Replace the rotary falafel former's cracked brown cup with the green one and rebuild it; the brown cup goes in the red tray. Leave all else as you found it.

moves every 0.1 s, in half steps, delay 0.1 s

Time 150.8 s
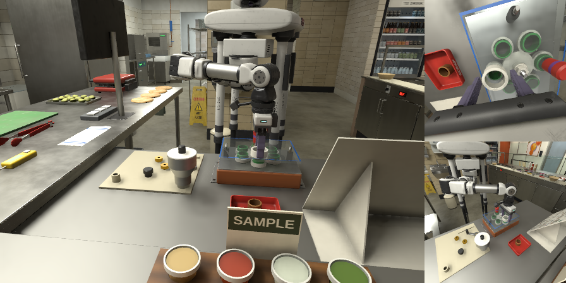C521 R539577436500600500511500599064e474519500

R437456528500486500500
R414480536500476500500
R400502540502472500479
R396514541502470500500
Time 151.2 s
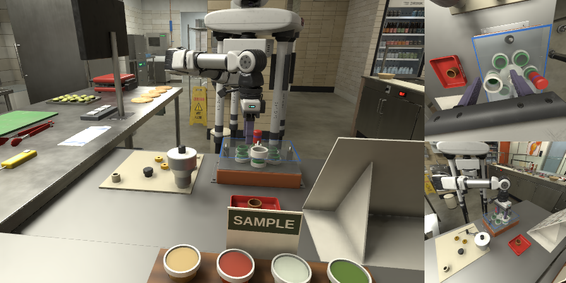C521 R524570442500600499498501600064e463518513

R398520538500468500500
R398522538500468500500
R400526540500470502500
R400528540500470502500
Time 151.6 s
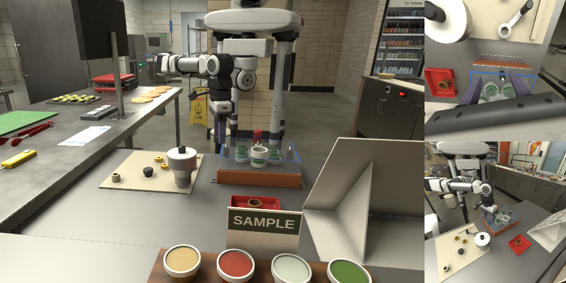C521 R502574450501600499475501597044e454523530

R400532542502468500500
R398536540502468500500
R400540540500470502500
R400542542500470502500
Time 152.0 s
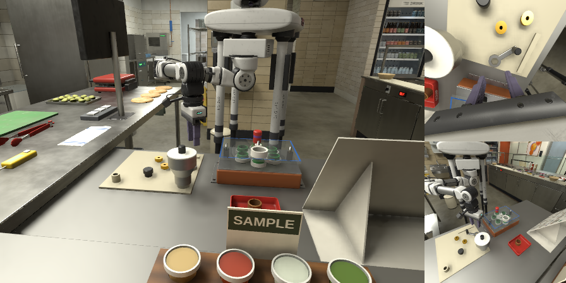C521 R481581459501600500453500589043e449529545

R400542542500470500500
R400540540500470500500
R408542537500474502500
R429540529500484502500
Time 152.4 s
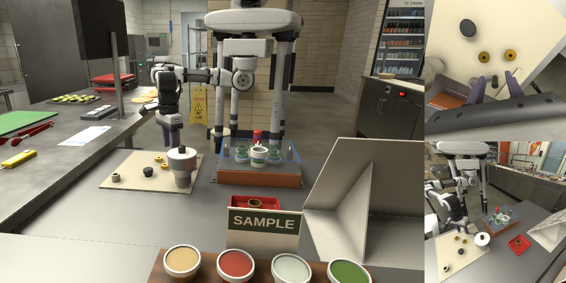C521 R460590467501600500435500576043e447535558

R456534519500492502500
R483522508
R496512500
R502506500500500500500
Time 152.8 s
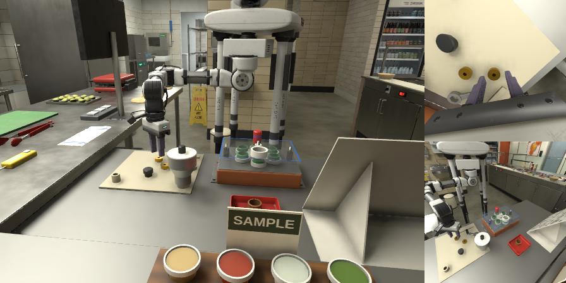C521 R452597471500600500431500572043e447537561

R502504500
R502502500
hold
hold
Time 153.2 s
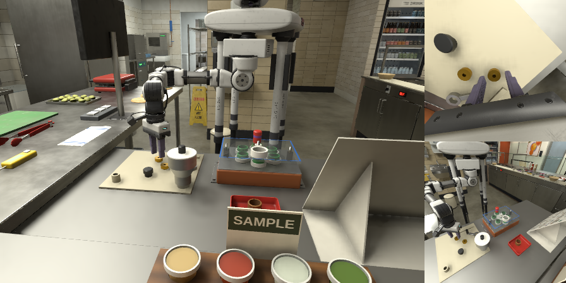C521 R452597471500600500431500572043e447537561

hold
hold
hold
R500500498
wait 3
R500512498
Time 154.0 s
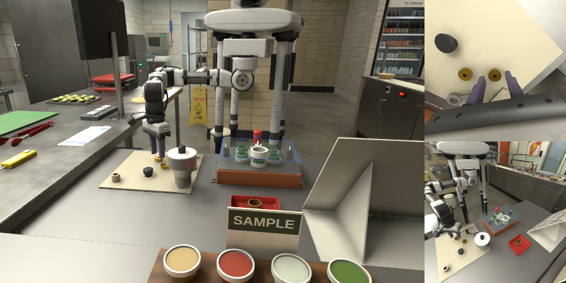C521 R452597470500600500431500572043e447537561

R502524498
R502526498
R502520500
R500512500
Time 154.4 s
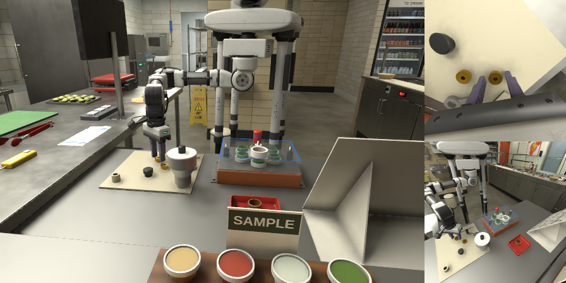C521 R452602470500600500431500572043e447540560

hold
hold
R500500500500500500476
hold
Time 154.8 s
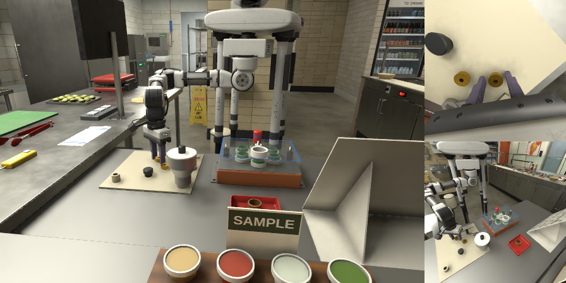C521 R452603470500600500431500572043e447540560

hold
hold
hold
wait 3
R500488500e500500500
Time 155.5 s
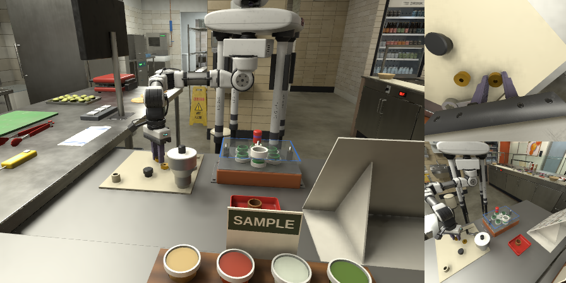C521 R452603470500600500431500572029e447540560

R502472500e500496500
R502450502e498480500
R506434499
R535436492500492500500
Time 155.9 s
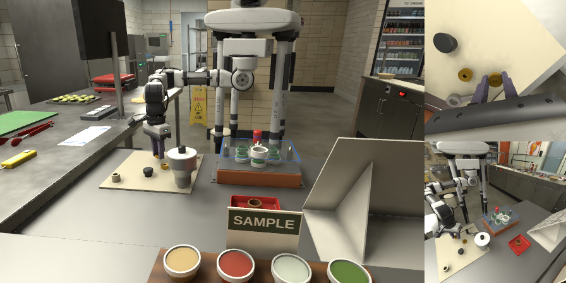C521 R453595470500600500431500573029e447536560

R570446482500482500500
R592456477502472500500
R600462476502464500500
R604468478500460500500
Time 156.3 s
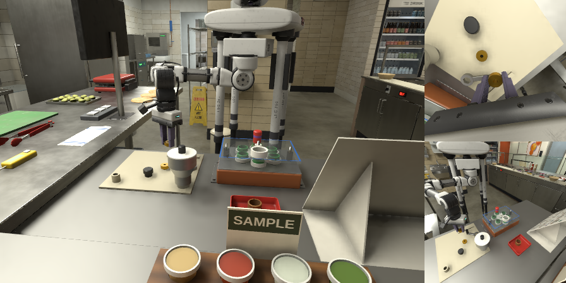C521 R468584466500600500421499561029e448531553

R604474480500460498500
R604476480500460498500
R604474480500460500500
R606476479500460500500
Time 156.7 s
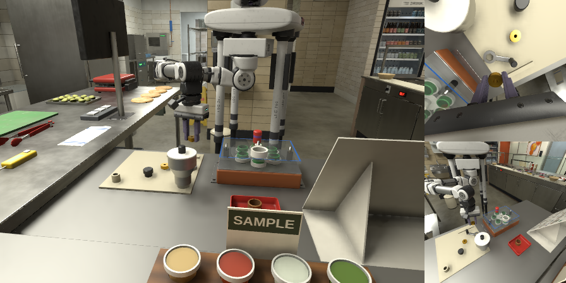C521 R490578462500600500406500535029e450527541

R606478479500460498500
R606480479500460498500
R604482480500460500500
R604482480500460500500
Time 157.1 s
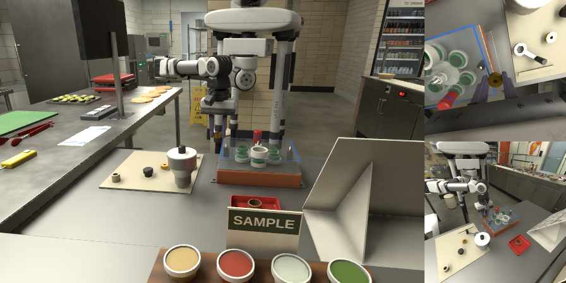C521 R513574458500600500400500506029e456524525

R604482478500460500500
R602482478500460498500
R602484478500460498500
R604488478500460500500
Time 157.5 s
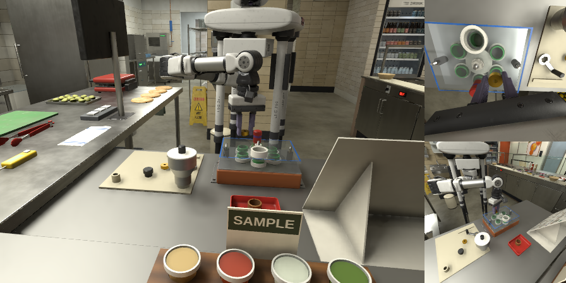C521 R535570454500600500403500477029e466522507

R606492479500460500500
R606500479500462498500
R602510480498464498500
R581526484498476500500
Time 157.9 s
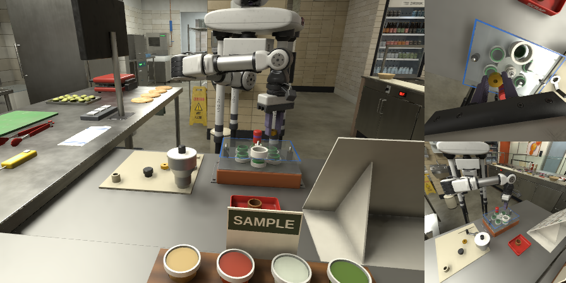C521 R557569449500600500414500450029e481522492

R553536488500488500500
R523532493
R506520497
R500508500
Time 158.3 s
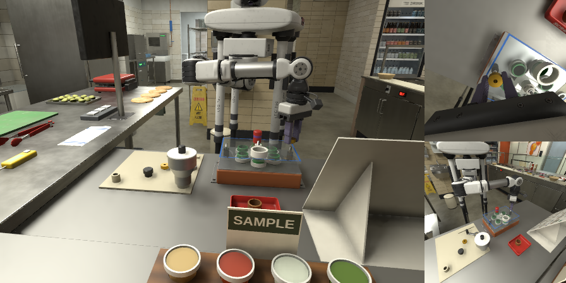C521 R567576447500600500418500442029e486525487

R500504500
hold
hold
hold
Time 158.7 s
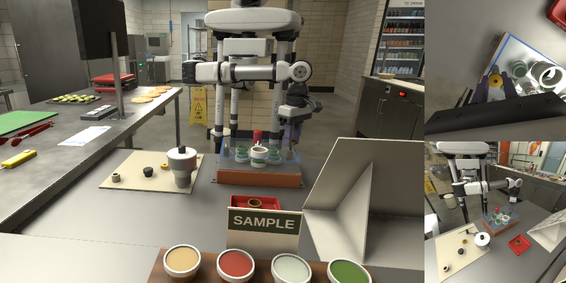C521 R567576447500600500418500442029e486525487

hold
R500500498
R500504498
R500508500
R500510500
R500510500
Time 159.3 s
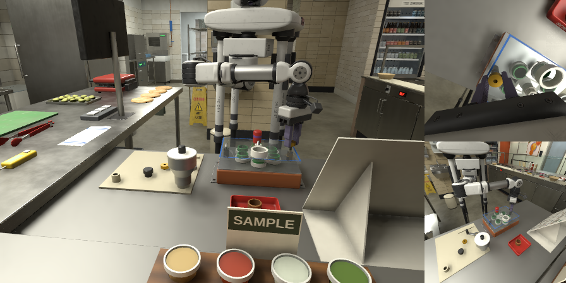C521 R567578447500600500418500442029e486526487

R500512500
R500508500
hold
hold
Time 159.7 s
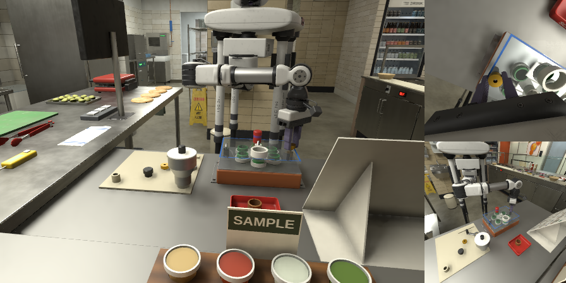C521 R567580447500600500418500442029e486526487

R500502500498550500500
R498502500500600500500
R498502500500620500500
R498502500500620500500
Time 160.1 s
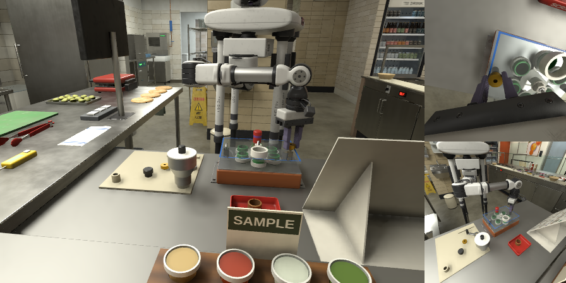C521 R567580447500600500401500485028e486524488

R498502500500622500500
R498502500500622500500
R498502500500622500500
R498502500500622500500
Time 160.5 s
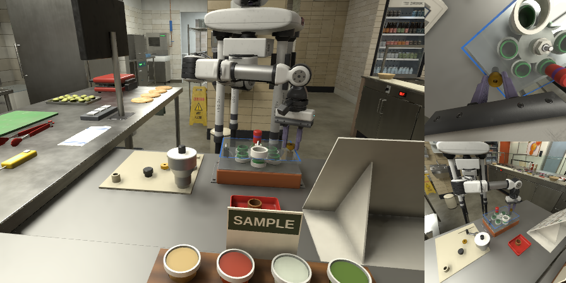C521 R567580447500600500426500567028e486520489

R500502500500622500500
R500502502500622500500
R500502502500622500500e503480506
R500502502500622500500
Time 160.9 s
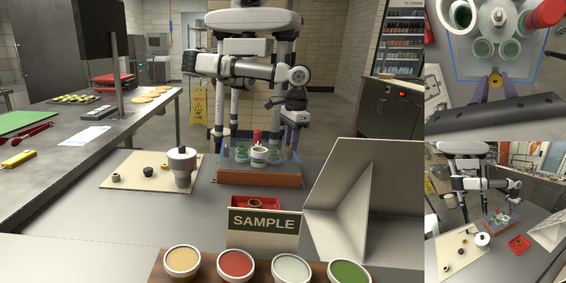C521 R566580447500600500507500600028e487515490

R500502500500622500500
R500504500500622500500
R502504500500622500500e506478503
R502504500500622500500e500504498
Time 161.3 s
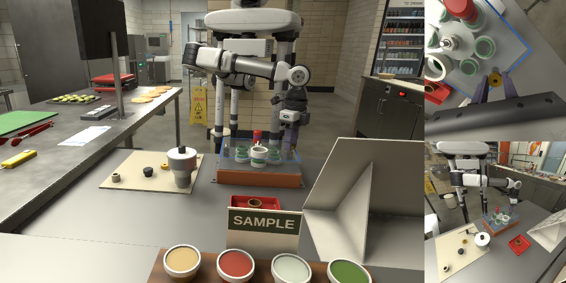C521 R566580448500600500582500557028e488509491

R502504500500622500500
R502504500500622500500e504496500
R502504500500622500500e500508498
R502504500500622500500
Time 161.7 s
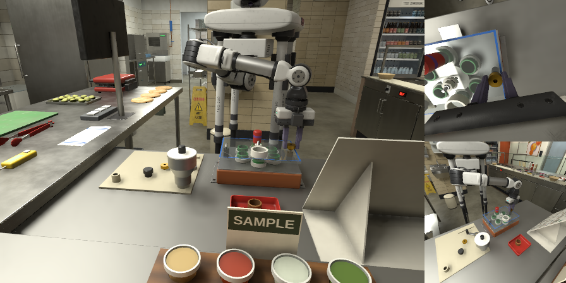C521 R567580448500600500596500472028e488510491

R502504500500622500500e502500498
R502504498500614500514e500510496
R502504498502572500512
R500504500500528500500
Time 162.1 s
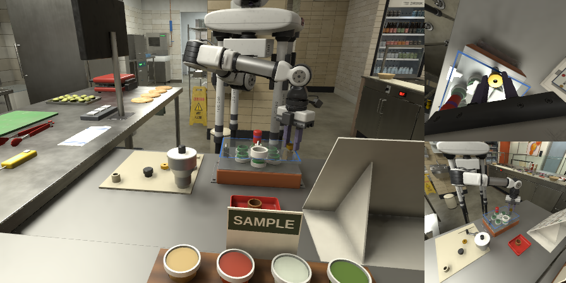C521 R567580448500600500543500410028e488510490

hold
R500498500500492500500
R500498500500450500500
R502500500500404500500
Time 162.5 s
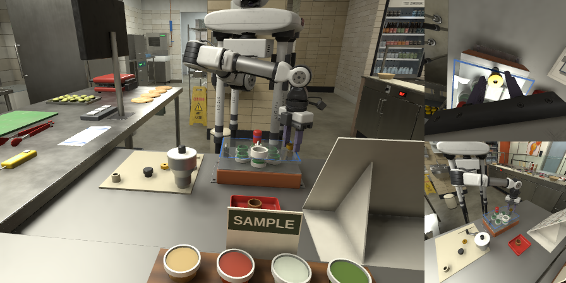C521 R567580448500600500544500410040e488511490

R500500500500382500500
R500500498500378500500
R500500500500378500500
R500500500500378500500e493532495
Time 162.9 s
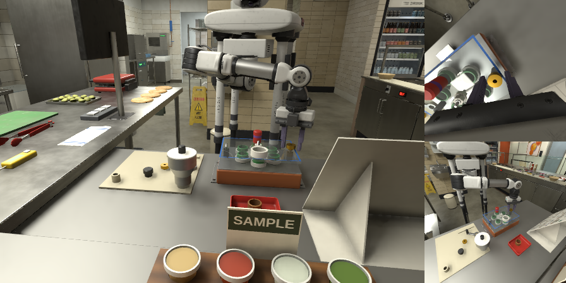C521 R567580447500600500597500474040e487516489

R500500500500378500500
R500498500500378500500
R500498500500378500500
R500500500500378500500
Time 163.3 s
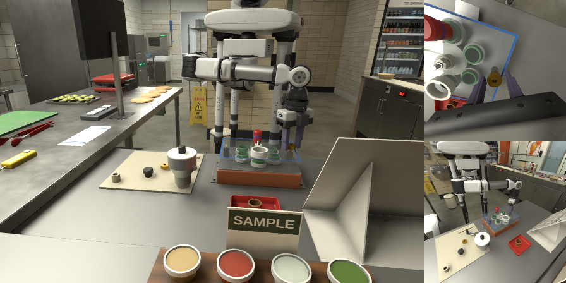C521 R567580447500600500581500559040e486522488

R498502500500378500500
R498500500500378500500
R500500500500378500500
R500500500500378500500
